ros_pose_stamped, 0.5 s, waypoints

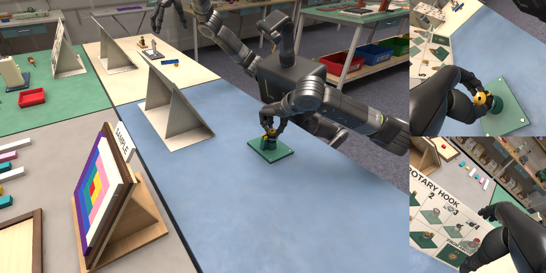R 578 -179 358, 0 0 -100, 100 0 0, 96, tips 15 -12 123, 21 106 124, 4 106 125, -13 107 122, -28 104 102. L 430 259 85, -1 -3 -100, 1 100 -3, 22, tips 16 -28 124, 24 -65 125, 6 -66 124, -10 -43 56, -22 -42 51. Base. Camera 963 714 568, -40 -69 -60, -86 52 -3
right_pose: {position: {x: 0.5780, y: -0.1788, z: 0.3579}, orientation: {x: -0.708, y: -0.707, z: 0.001, w: 0.000}}
right_gripper: {position: 0.0960}
right_thumb: {thumb_x: 0.0150, thumb_y: -0.0120, thumb_z: 0.1231}
right_index: {index_x: 0.0211, index_y: 0.1056, index_z: 0.1242}
right_middle: {middle_x: 0.0039, middle_y: 0.1063, middle_z: 0.1253}
right_ring: {ring_x: -0.0125, ring_y: 0.1067, ring_z: 0.1216}
right_little: {little_x: -0.0282, little_y: 0.1043, little_z: 0.1022}
left_pose: {position: {x: 0.4305, y: 0.2592, z: 0.0850}, orientation: {x: -0.003, y: -1.000, z: 0.015, w: 0.005}}
left_gripper: {position: 0.0220}
left_thumb: {thumb_x: 0.0155, thumb_y: -0.0282, thumb_z: 0.1241}
left_index: {index_x: 0.0243, index_y: -0.0649, index_z: 0.1248}
left_middle: {middle_x: 0.0060, middle_y: -0.0655, middle_z: 0.1242}
left_ring: {ring_x: -0.0103, ring_y: -0.0428, ring_z: 0.0560}
left_little: {little_x: -0.0219, little_y: -0.0419, little_z: 0.0509}
base: {forward: 0.0000, left: 0.0000, turn_left: 0.000}

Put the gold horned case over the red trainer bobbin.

right_pose: {position: {x: 0.5781, y: -0.1787, z: 0.3578}, orientation: {x: -0.708, y: -0.707, z: 0.001, w: 0.001}}
left_pose: {position: {x: 0.4299, y: 0.2586, z: 0.0827}, orientation: {x: -0.002, y: -1.000, z: 0.015, w: 0.005}}
left_gripper: {position: 0.0071}
left_thumb: {thumb_x: 0.0160, thumb_y: -0.0427, thumb_z: 0.1201}
left_index: {index_x: 0.0226, index_y: -0.0579, index_z: 0.1228}
left_middle: {middle_x: 0.0060, middle_y: -0.0595, middle_z: 0.1221}
left_ring: {ring_x: -0.0106, ring_y: -0.0423, ring_z: 0.0558}
left_little: {little_x: -0.0215, little_y: -0.0419, little_z: 0.0508}
base: {forward: 0.0001, left: 0.0000, turn_left: 0.000}
